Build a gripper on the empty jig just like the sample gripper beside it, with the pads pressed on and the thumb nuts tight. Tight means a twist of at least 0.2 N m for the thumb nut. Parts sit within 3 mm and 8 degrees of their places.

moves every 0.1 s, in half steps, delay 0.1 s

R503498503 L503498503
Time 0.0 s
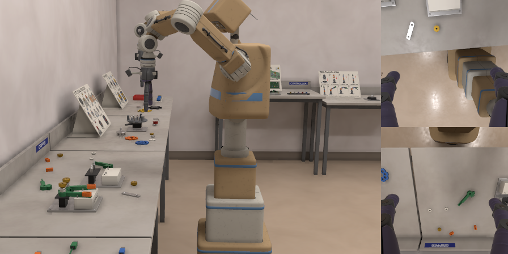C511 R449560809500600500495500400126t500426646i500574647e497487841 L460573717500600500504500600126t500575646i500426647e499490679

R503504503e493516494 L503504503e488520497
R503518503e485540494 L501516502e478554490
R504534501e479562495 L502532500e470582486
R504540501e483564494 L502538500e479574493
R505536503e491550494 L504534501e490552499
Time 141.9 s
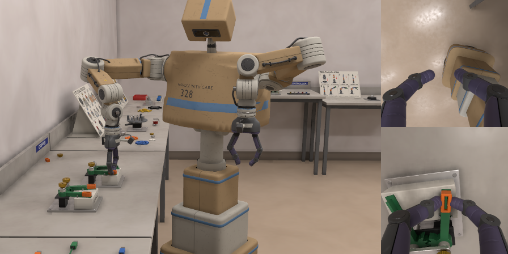C511 R425637710499600500483500401007t500490645i500514645e401541750 L545605630500600500406500534027t500522646i500478646e594518638

Rt500527485i500463478
R500498502
hold
hold
hold
hold
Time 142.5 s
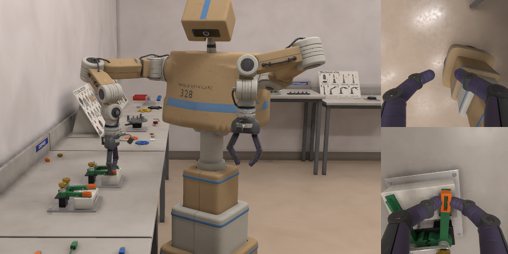C511 R425637710500600500483500401008t500489645i500514645e401541750 L544605630500600500406500534027t500522646i500478646e594518638

hold
R501498504
R501494504
R501492504t500526485i500462476
R501490502
hold
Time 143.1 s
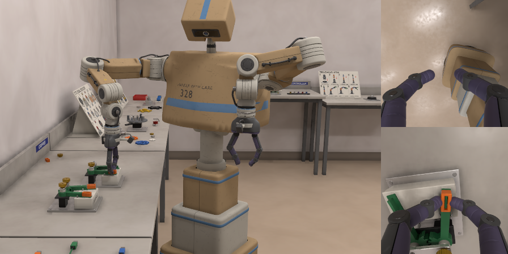C511 R425636710500600500483500401008t500490645i500514645e401541750 L544605630500600500406500534027t500522646i500478646e594518638

hold
R501498502t500520490i500470484
R501500502t500507497i500489496
R501500502t500499500i500501500
Rt500497500i500503500
R500500502t500495500i500504500
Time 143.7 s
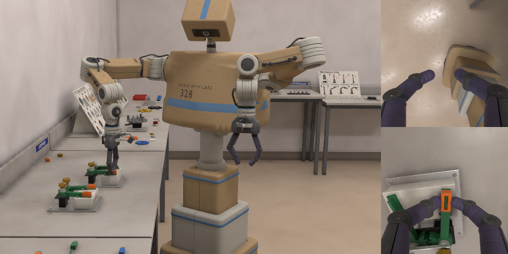C511 R425636710499600500483500401012t500488646i500516646e401541750 L544605630500600500406500534027t500522646i500478646e595518638

R500496502t500491500i500506500
R501484502
R501466502i500502500
R500444502e496460507
R499430504e502438507
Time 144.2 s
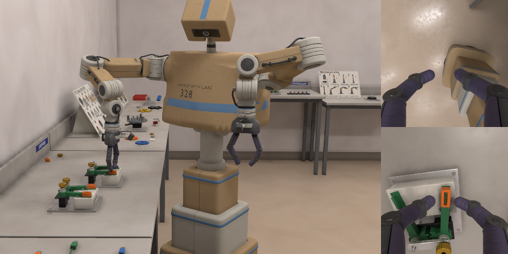C511 R425632710499600500483500401027t500478646i500522646e401539750 L544605630500600500406500534027t500522646i500478646e594518638

R501436504e502448507
R501454502500500498500e503468505
R500476502
R500492502
hold
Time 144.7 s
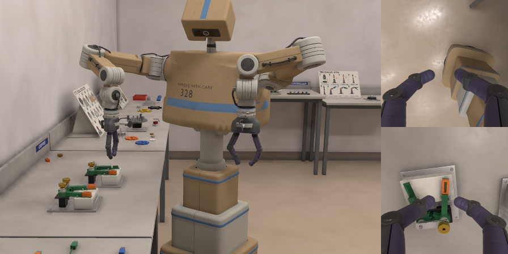C511 R425620710500600500483500401026t500478646i500521646e401529753 L544605630500600500406500534027t500522646i500478646e594518638

hold
B499496498
B495486491
R499498506 B489472483
B485461476
B483456473
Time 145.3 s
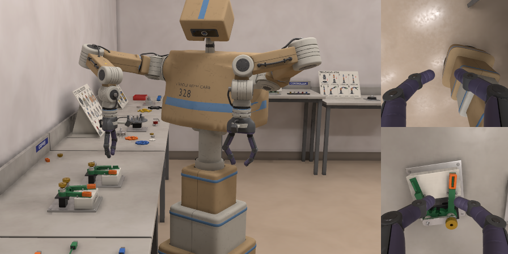C511 R422620717500600500481500402026t500478646i500521646e398529761 L539605633500600501407500536027t500522646i500478646e588518642

B484458474
B488467480
B493481489
hold
hold
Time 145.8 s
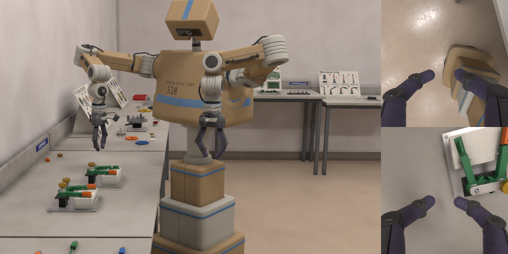C511 R408621742501600499474500404026t500478646i500521646e389529785 L518604651501600500410501543027t500522646i500478646e570518653

hold
hold
R489500518500488500500t500497500i500503500 L499496506
R478504531500474500500t500495500i500505500
R459508554500450500500 L501498502
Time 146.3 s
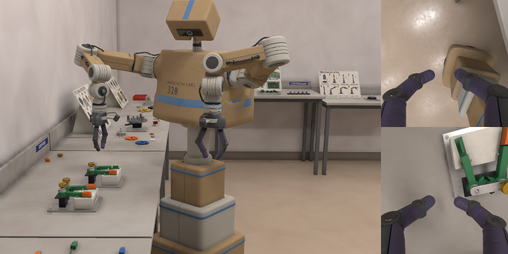C511 R408621742500600500476500403028t500478646i500522646e388529787 L519605650500600500410500543027t500522646i500478646e569518653

R444512574500430500500
R429514591500414500500
R423518600500406500500e483506605
R419518605500402502500e494504606
R422516602500404502500
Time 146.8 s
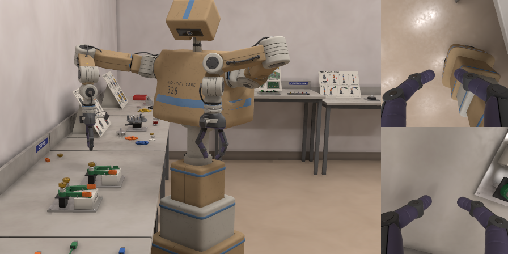C511 R392625761501600500539500408036t500473646i500526646e383530808 L519605650500600500410500543027t500522646i500478646e570518653

R423518600500402502500e506524597
R420518601500400502500e511530585
R420518601501402502500e514526576
R420516601501402502500e515526562
R423516600501404502500e514522551
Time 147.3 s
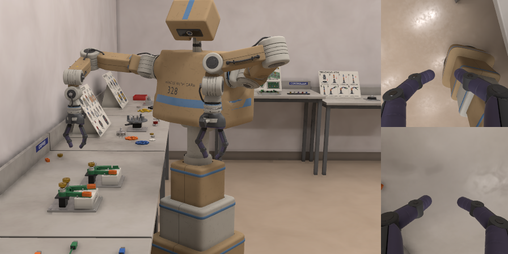C511 R369630790501600499598499478036t500473646i500526646e386537837 L519605650500600500410500543027t500522646i500478646e570518653

R420518603501406502500e511520538
R424518596501420504500e508516518
R432518588501436504500e502516509
R445516569501454502500e497514495
R463516546501474502500
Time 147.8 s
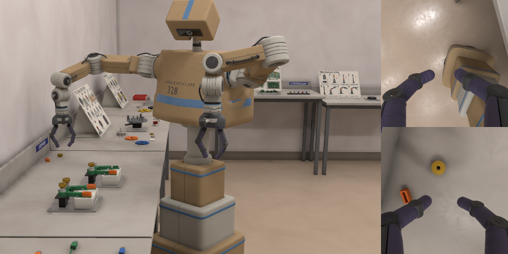C511 R350636815501600499589499546036t500473646i500526646e388542843 L519605650500600500410500543027t500522646i500478646e569518653

R479512524501488502500
R494508507
hold
R502498499500500502500
hold
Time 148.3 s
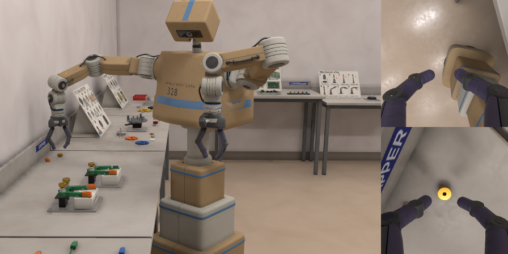C511 R346639819501600500584499553036t500473646i500526646e388543842 L519605650500600500410500543027t500522646i500478646e570519653

hold
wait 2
R504496499
R506496500
hold
hold
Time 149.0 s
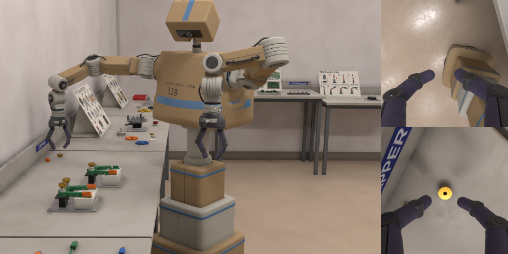C511 R346639819500600500584500554036t500473646i500526646e388543842 L519605650500600500410500543027t500522646i500478646e570519653

hold
R502502499
R504510499
R504520499
R504526499e495518488
R504528499e493520488
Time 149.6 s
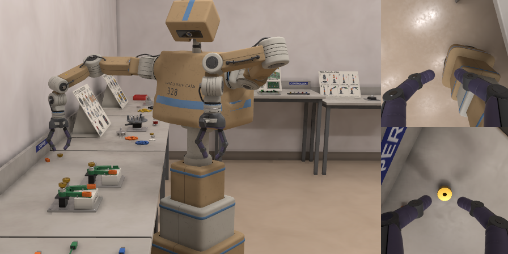C511 R346642818500600500585500553036t500473646i500526646e387544841 L519605650500600500410500543027t500522646i500478646e570519653

R504526501e496520491
R504518501
R502508500t500504500i500496500
R502500499
R504498501500498500500t500504500i500496500
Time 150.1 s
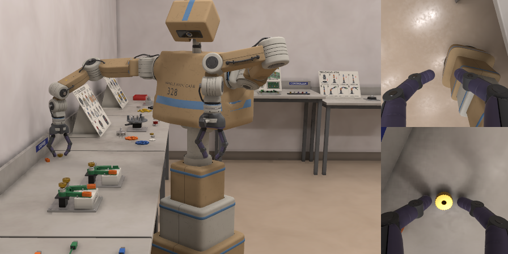C511 R346648818500600500584500554035t500474646i500526646e387547840 L519605650500600500410500543027t500522646i500478646e570519653

Rt500504500i500496500
R502496500500500500500t500504500i500496500
Rt500504500i500496500
Rt500504500i500496500
Rt500502499i500496499
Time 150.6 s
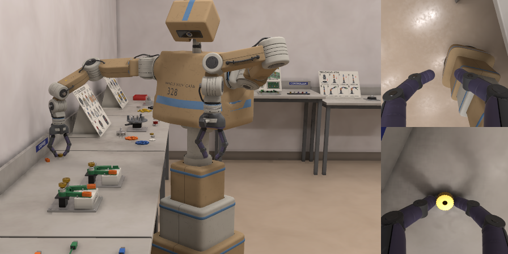C511 R346648818500600500584500554024t500480646i500520646e387548839 L519605650500600500410500543027t500522646i500478646e570519653

Rt500505498i500490497
Rt500509496i500486494
R502494500i500487495
R504490501t500510497i500486495
R504486499
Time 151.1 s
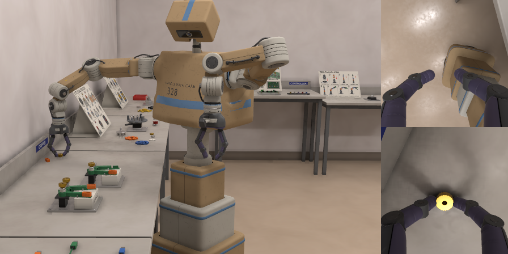C511 R346648818500600500584500554020t500481645i500518646e387548839 L519605650500600500410500543027t500522646i500478646e570519653

R502484499
R502476499
R505466495502498500500
R516464479502494500500
R527464459500486500500
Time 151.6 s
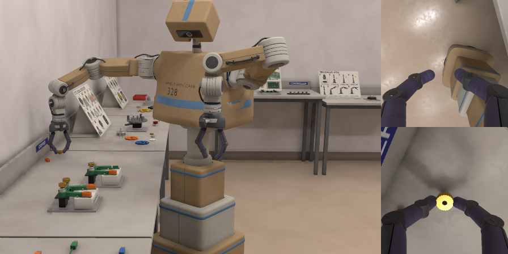C511 R347644818500600500584500554020t500482646i500518646e388546841 L519605650500600500410500543027t500522646i500478646e570519653

R544468435500472500500
R557474415500458500500
R565476401500440500500
R566478397500430498500
R566476395500422498500e480480435
